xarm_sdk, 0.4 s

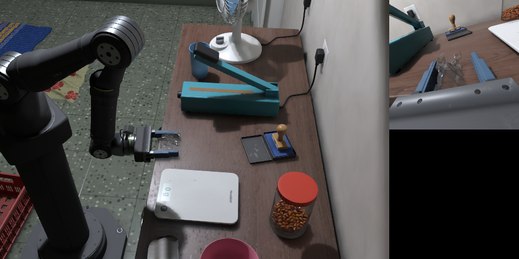R 388 307 831, 63 78 0, 78 -63 0, 69. Camera 1104 -221 1759, -55 46 -70, 64 77 0
arm.set_servo_cartesian([387.6, 307.4, 831.3, -25.4, -89.7, -103.8])
arm.set_gripper_position(531)

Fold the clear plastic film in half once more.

arm.set_servo_cartesian([394.8, 300.3, 829.3, -23.2, -89.7, -106.7])
arm.set_gripper_position(653)
